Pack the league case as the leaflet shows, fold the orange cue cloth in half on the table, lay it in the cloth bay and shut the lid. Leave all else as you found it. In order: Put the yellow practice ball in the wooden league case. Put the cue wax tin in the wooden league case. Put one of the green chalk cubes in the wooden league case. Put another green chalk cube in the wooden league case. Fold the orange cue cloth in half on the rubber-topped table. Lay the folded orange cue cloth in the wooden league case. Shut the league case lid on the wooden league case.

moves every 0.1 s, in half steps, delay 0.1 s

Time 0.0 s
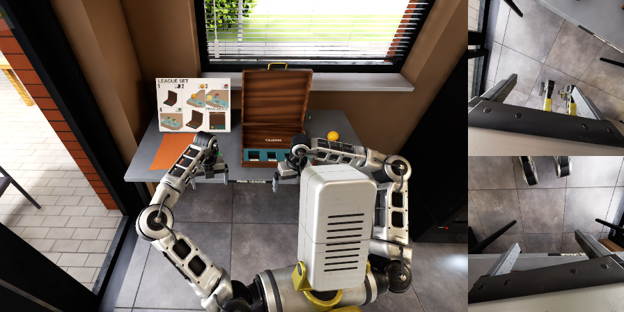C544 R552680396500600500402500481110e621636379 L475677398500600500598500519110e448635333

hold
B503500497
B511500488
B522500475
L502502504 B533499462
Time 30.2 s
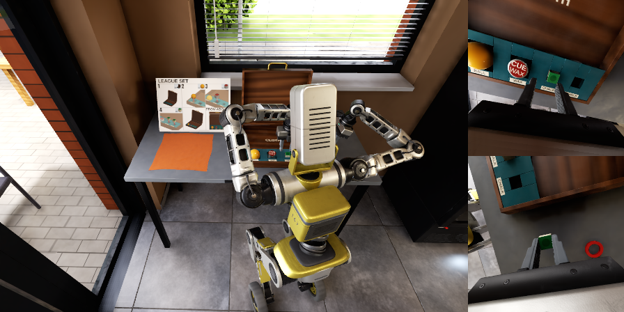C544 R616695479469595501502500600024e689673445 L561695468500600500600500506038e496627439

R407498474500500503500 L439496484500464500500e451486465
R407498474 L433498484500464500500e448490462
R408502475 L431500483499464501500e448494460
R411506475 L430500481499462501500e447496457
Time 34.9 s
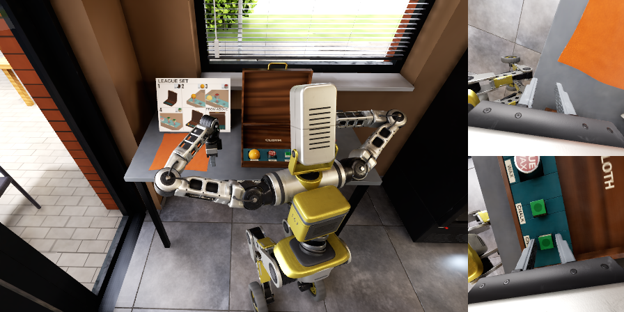C544 R582704469469595501502500600038e671651466 L474693445500600500488500599035e442654382

R457444485500496492500
R431466474499492483500
R414484469501492482500e375418534
R412496468501492482497e368430525
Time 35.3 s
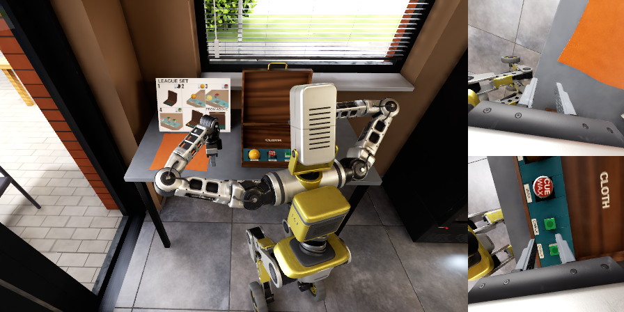C544 R571693465477597500498500600038e659638469 L474693445500600500488500599035e442654382

R411500467501492482500e365446516
R411502467501492482500e366462509
R412500468501492484500e370472499
R417500469501492484500
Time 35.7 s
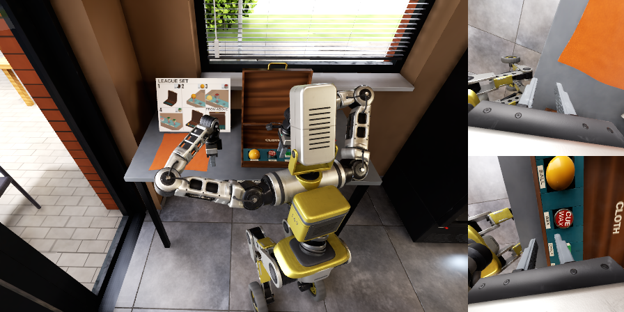C544 R551693458491600500492500600035e629626472 L474693445500600500488500599035e442654382

R433502476501494487500
R451502482500496492500
R476500491
R493500499
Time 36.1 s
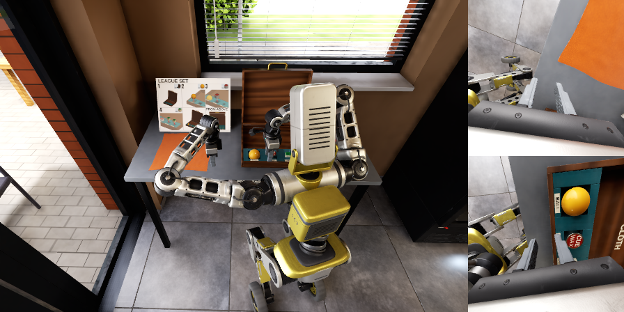C544 R538693453500600500488500599035e608624470 L474693445500600500488500599035e442654382

R501500501500500500500
R501500501
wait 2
B500500504
B499500511
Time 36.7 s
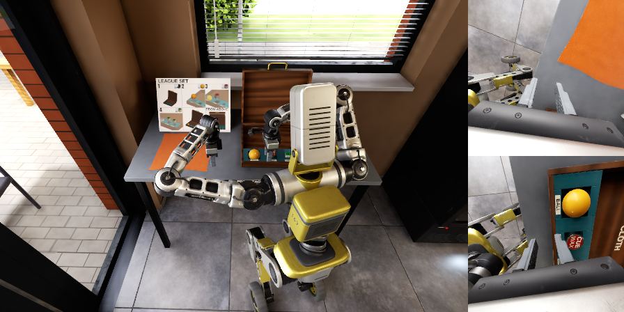C544 R538693453500600500488500599035e606624470 L474693445500600500488500599035e442654382

B498500520
R499500499 B498500529
L499500499 B498500537
B497500543
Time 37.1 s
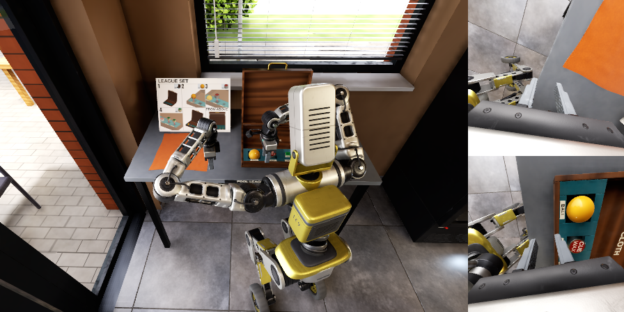C544 R535693450500600500483500598035e602624471 L471693439500600500482500598035e443654374

B496500550
B496500557
B496499563
R500500500500498500500 L501500499 B495499568
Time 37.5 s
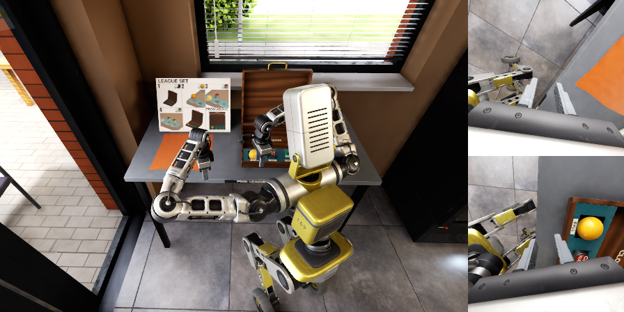C544 R526693443500600500468500595035e590624474 L465693422500600500468500595035e447654354

L501500499 B494500572
B494500576
R499500499 L499500499 B495500578
B495499580
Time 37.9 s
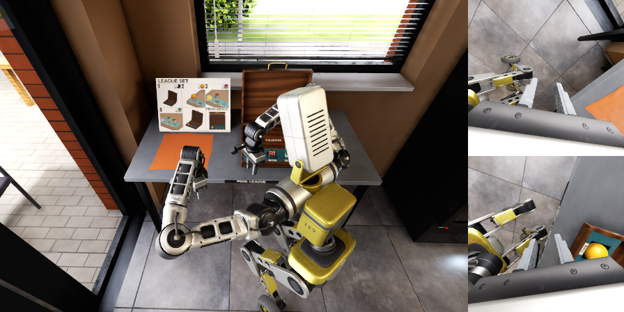C544 R517693430500600500448500585035e572624474 L462693396500600500448500586035e459654326

B494499582
B494500582
B494500581
B494500580
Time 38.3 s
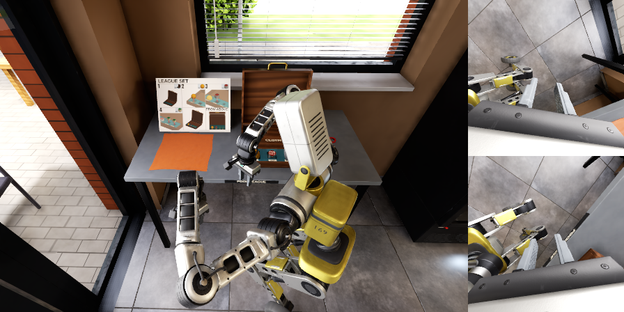C544 R510693413500600500428500570035e552624470 L465693367500600500429500570035e479654298

B495499578
B495499575
B495500570
B495500565
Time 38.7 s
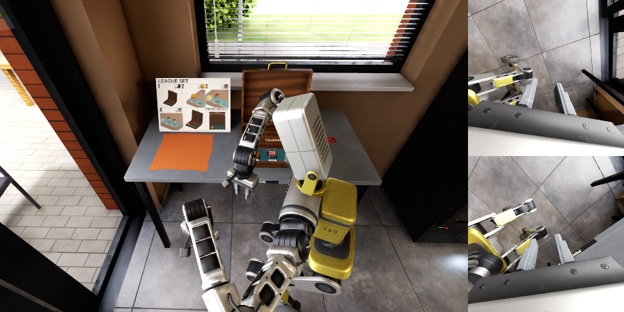C544 R507693396500600500414500551035e535624461 L474693341500600500414500551035e504654277

B496500560
B496500555
L499500501 B497500548
B497500540
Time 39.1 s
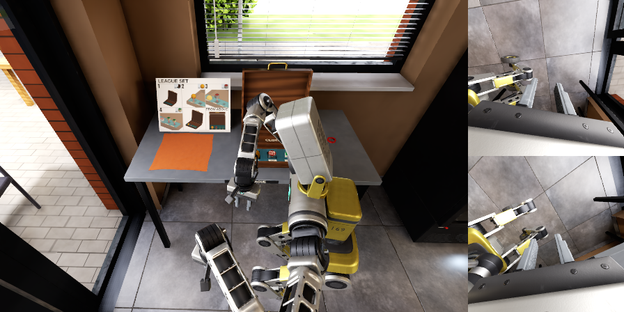C544 R507693383500600500406500534035e523624452 L486693322500600500406500534035e527654265

R500500503 B498500533
B498500525
B499500517
R499500501500502500500 L499500501 B499500508
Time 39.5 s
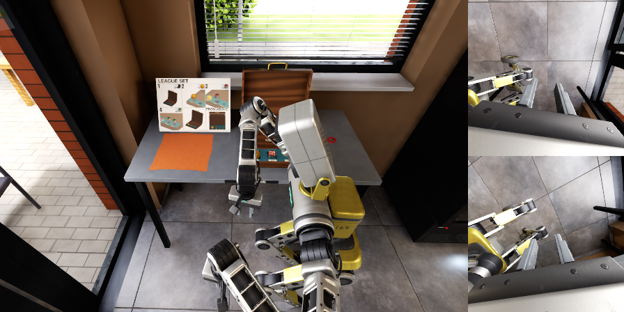C544 R509693375500600500403500524035e517624445 L493693312500600500403500524035e541654260

B502500502
B510500500
B520500500
B530500500
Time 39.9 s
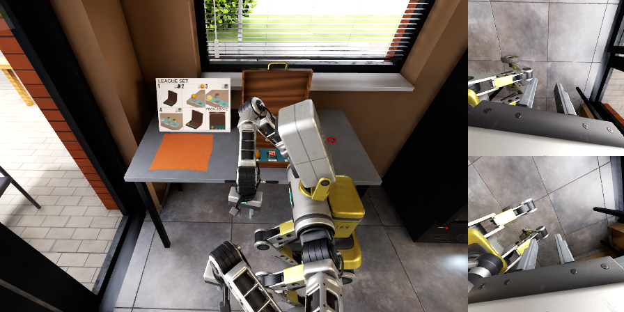C544 R508693374500600500403500523035e515624445 L493693311500600500403500523035e541654260

B539500500
B547500501
B553500501
B559500501
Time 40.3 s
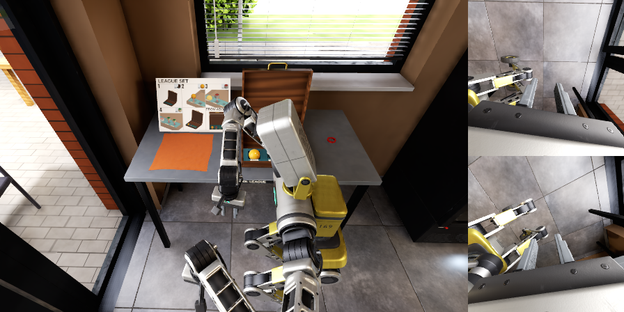C544 R491693375500600500403500523035e498624445 L477693312500600500403500523035e525654261

R500500500 B563500500
B566500500
B568500500
B568500501
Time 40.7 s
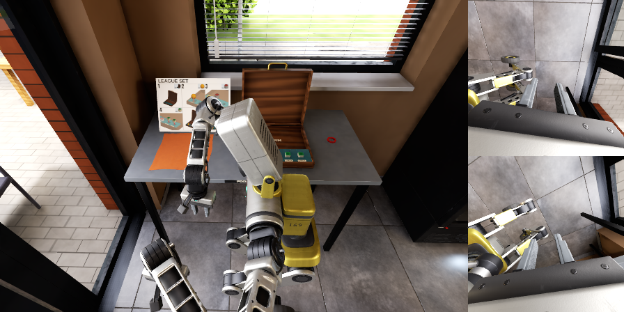C544 R464693376500600500403500523035e471624447 L450693313500600500403500523035e498654262

B566500501
B562500500
B558500500
B553500501
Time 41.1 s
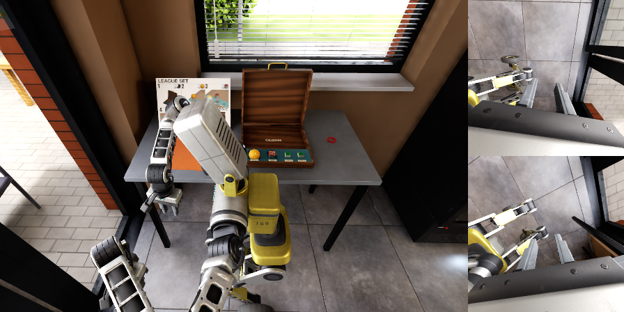C544 R435693378500600500403500523035e442624448 L421693315500600500403500523035e469654263

B546500501
B538500500
B529500500
B520500500
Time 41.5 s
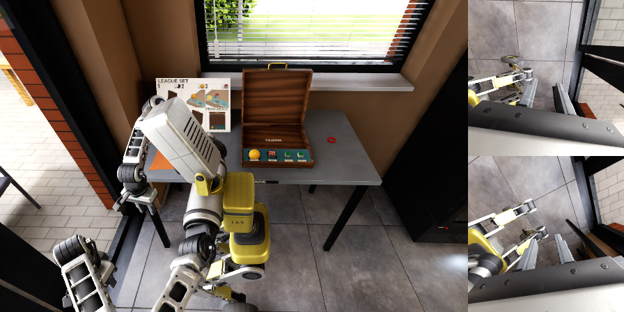C544 R414693379500600500403500523035e421624449 L400693315501600500403501522035e448654264

B510500500
B502500498
B499500493
B499500485
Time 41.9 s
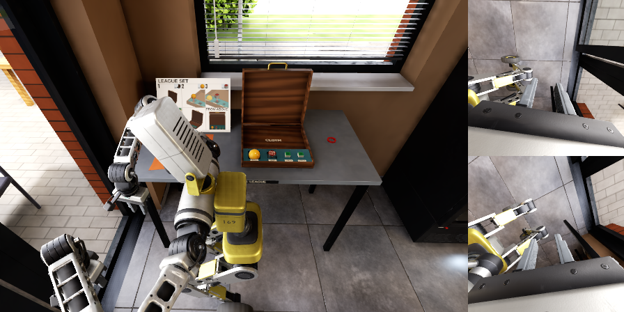C544 R409693379500600500403500523035e416624449 L394693316501600500403501523035e443654265

B500500477
L500500503 B501500470
B501500463
L499500501 B501500457
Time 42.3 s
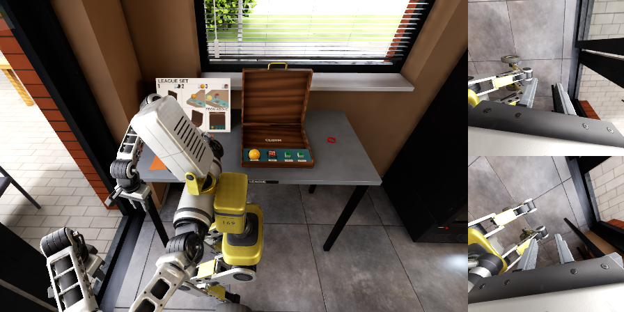C544 R409693383500600500404500529035e420624453 L390693322500600500404500529035e435654267

B500500450
B500500444
B500500439
R500500503 B500500434
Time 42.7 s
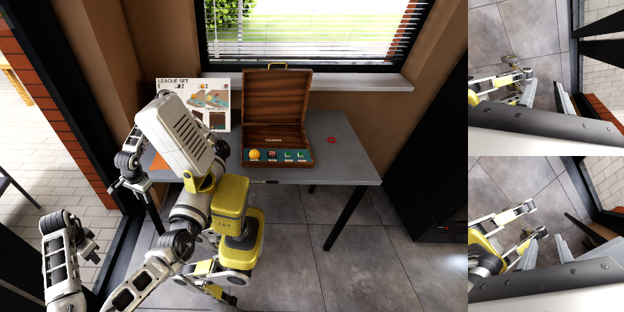C544 R409693394500600500410500543035e431624461 L381693336500600500410500543035e417653275

B500500430
B500500426
L499500501 B500500423
B500500420
